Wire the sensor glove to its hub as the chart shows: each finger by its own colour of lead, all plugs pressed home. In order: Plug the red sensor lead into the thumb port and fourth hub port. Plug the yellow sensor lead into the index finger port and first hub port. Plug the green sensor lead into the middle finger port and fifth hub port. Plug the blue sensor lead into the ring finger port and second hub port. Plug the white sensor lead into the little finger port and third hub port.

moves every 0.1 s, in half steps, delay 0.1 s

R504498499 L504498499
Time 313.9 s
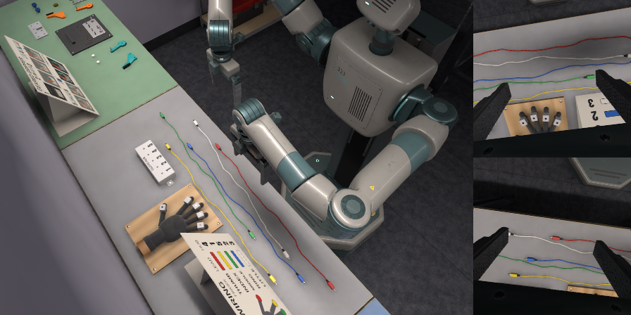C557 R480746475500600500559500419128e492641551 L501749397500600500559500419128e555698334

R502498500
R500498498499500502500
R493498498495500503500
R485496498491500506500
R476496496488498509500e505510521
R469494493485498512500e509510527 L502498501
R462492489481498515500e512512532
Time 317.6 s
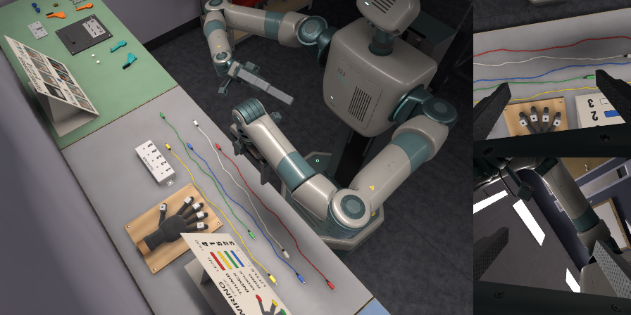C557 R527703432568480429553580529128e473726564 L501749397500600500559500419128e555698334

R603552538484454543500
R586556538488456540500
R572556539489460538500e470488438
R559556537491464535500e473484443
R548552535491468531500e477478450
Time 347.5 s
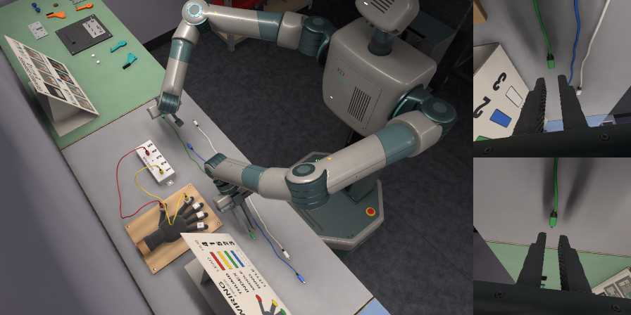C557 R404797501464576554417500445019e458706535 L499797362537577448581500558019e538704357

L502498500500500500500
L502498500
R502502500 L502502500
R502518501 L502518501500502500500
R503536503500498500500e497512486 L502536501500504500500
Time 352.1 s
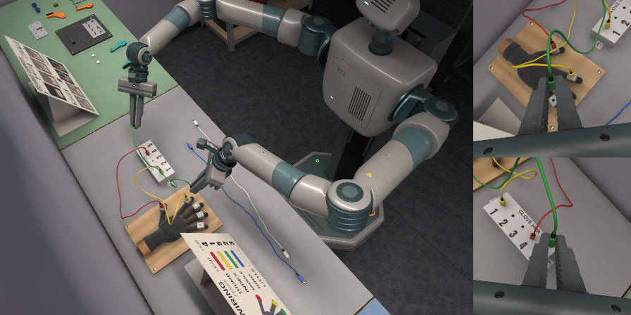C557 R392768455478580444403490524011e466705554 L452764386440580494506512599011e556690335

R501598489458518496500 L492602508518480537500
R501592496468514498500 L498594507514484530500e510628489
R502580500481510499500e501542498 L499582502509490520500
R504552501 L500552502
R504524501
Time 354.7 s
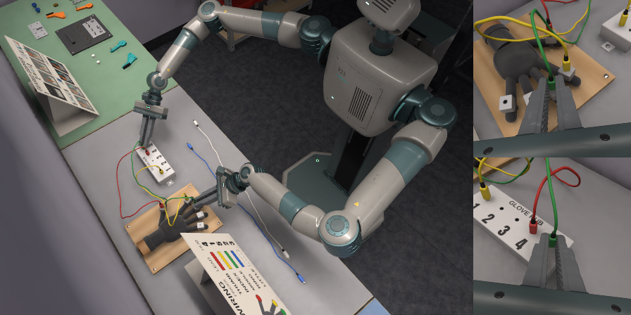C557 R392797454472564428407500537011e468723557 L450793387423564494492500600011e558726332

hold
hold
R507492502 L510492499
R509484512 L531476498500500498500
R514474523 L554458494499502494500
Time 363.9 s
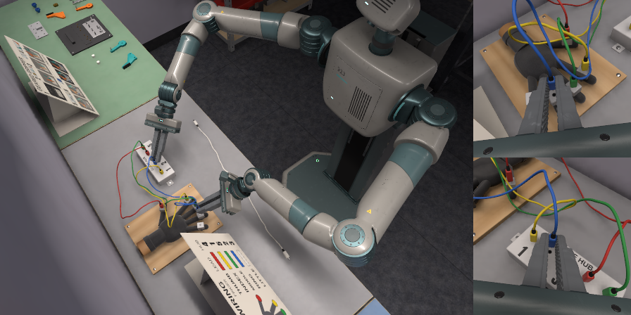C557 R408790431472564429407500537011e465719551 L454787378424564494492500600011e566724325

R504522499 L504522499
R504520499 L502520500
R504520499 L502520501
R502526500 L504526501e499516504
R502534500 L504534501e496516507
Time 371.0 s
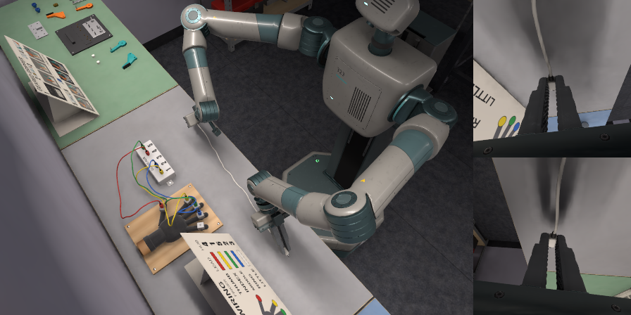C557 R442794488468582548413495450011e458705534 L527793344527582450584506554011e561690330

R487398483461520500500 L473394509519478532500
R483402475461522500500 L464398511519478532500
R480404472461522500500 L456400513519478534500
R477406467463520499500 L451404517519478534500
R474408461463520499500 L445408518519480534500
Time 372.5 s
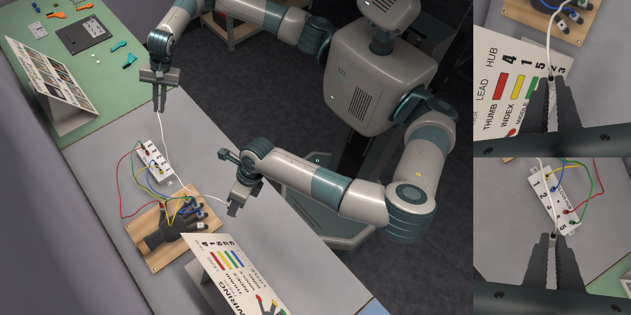C557 R418748457478595477403479509011e466693552 L483746359469594488534523591011e578671324

R451542430459520502500 L407530532520480536500
R457558439459520502500 L415548530520480536500e468558502
R464574449459520500500 L426566527518478537500
R471586460459520500500e504550515 L436580523518478537500
R480592470459522500500 L451592519518480537500
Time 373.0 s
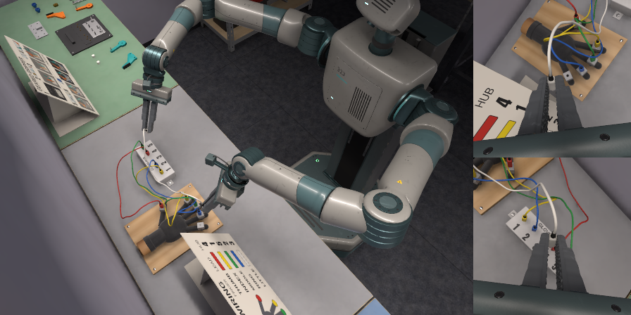C557 R406762442472583451406487532011e464703551 L462757365444583494511515598011e570685324

R486596477459522500500 L463600516520480538500
R492600484461520500500 L476606510520480538500
R497600488463518501500e504542507 L484606510517480535500e507650486
R500592494471514501500e505554505 L491598506513486526500e509632494
R505576497482508501500 L497582505508492516500e508600500
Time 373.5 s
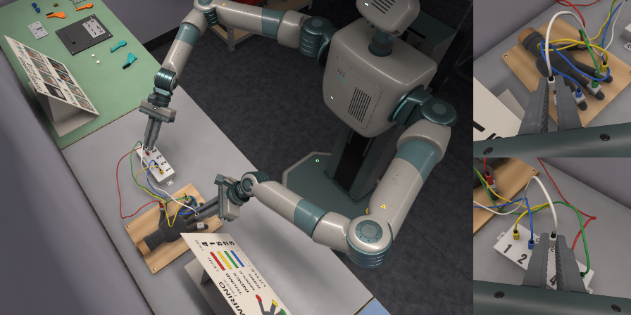C557 R403781439464568436412497547011e466713555 L455778368427568494495503600011e570708321

R506550500 L502552501504496509500e505564503
R504522501 L504524501e499530504
hold
L504500499
hold
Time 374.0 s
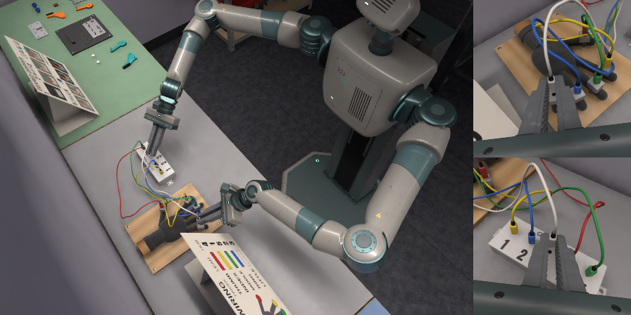C557 R403790439462564433413500549011e467719555 L455787368424564494492500600011e571722321

R504500499 L502500500
R502510500 L501510498
R502520501 L503520497
R502524501 L503524497
R504520499 L504522499
R504520499 L502520500
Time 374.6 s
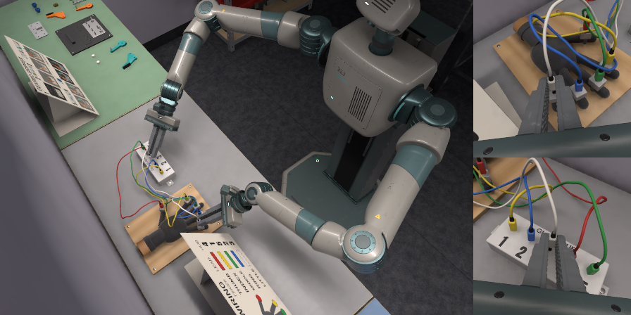C557 R403793439462564433413500549011e466720554 L455790368424564494492500600011e571724321

R504520499 L502520501
R502528500 L502528500e494516508
R502534500 L502534500
R502532500 L502532500
hold
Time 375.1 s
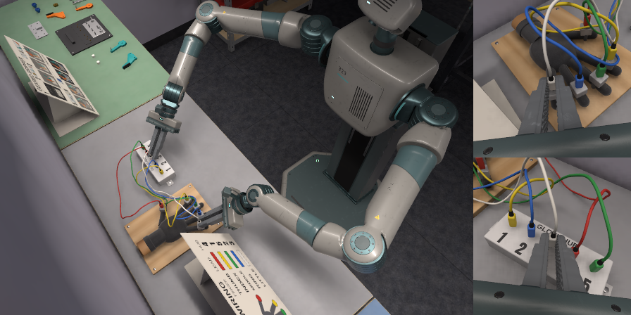C557 R403796439462562432413500549011e466723553 L455793368422562494492500600011e572728322

R504512499 L502512500
R504504499 L502504500
R504502499 L502502500
hold
hold
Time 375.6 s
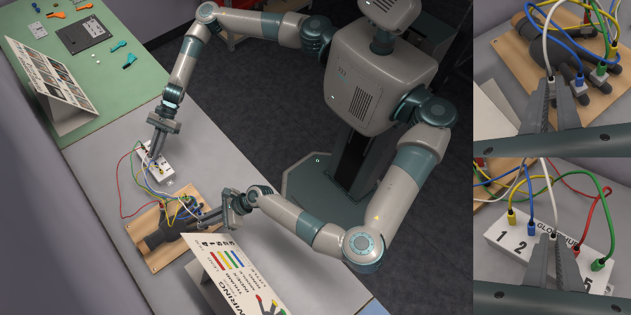C557 R403797439462563433413500549011e466722554 L455794368423563494492500600011e571728322

hold
hold
R504502499502500500510 L504502499500500498510
R504502499502500500508 L504502499500500498508
hold
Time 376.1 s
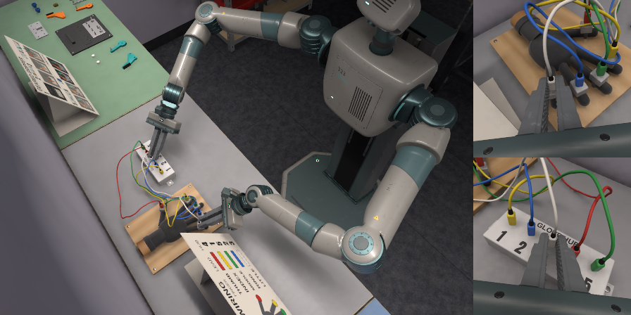C557 R403797439462564433413500549021e466722554 L455794368423564494492500600012e571727322

L502496500
R505492505 L508492500
R516472523 L530472503
R528450544500500500503 L554450503500500502503e529472476
R541424564 L578426505e544452464
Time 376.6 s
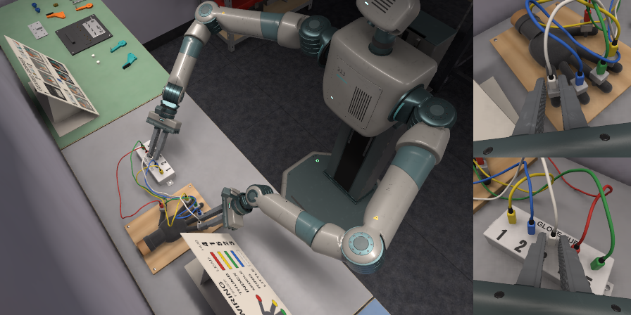C557 R403796440462564433413500549019e467722555 L456793368424565494492500600019e572726321

R548410574500500500519 L590412506500500500516
R548402576 L593404507
R548402574500500500512 L588402506500500498513e550436469
R544408567e539480546 L582408506e547436474
R538420558e550478557 L569418505500500500500e542442479
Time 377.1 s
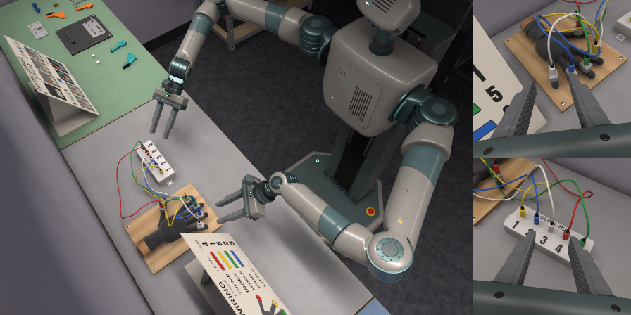C557 R413775457461564434413500550050e481712576 L476772369423564494492500600050e586712312

R526446537 L546446503
L523474500
R505492503
hold
hold
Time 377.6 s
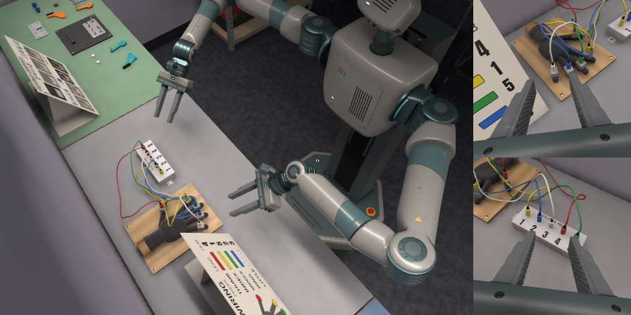C557 R417767464462564434413500550050e485711581 L484764370423564494492500600050e589707310

hold
hold
L504496501
R502496501
L504496499
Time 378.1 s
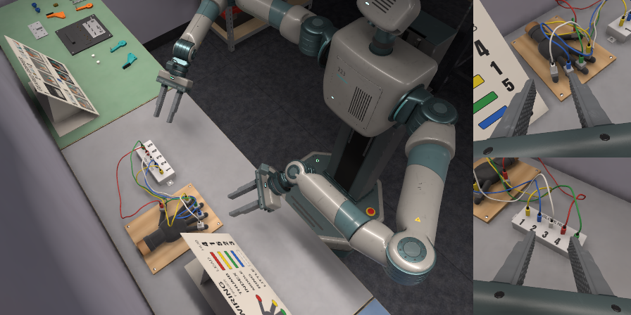C557 R417767464462564434413500550050e486711581 L484763370424564494492500600050e589707310

hold
hold
hold
hold
hold
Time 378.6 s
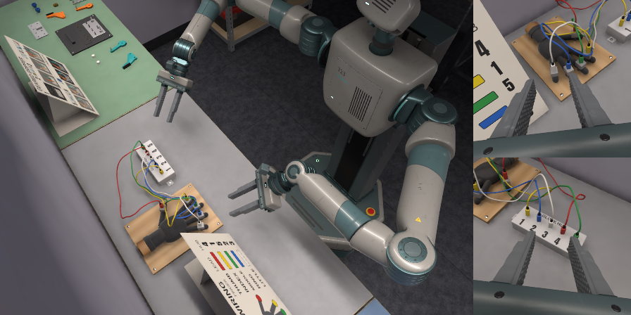C557 R417767464462564434413500550050e486711582 L484763370424564494492500600050e589707310

hold
hold
hold
hold
hold
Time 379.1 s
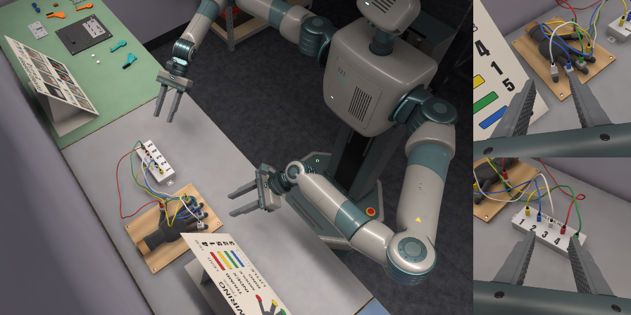C557 R417767464462564434413500550050e486711582 L484763370424564494492500600050e589707310

done
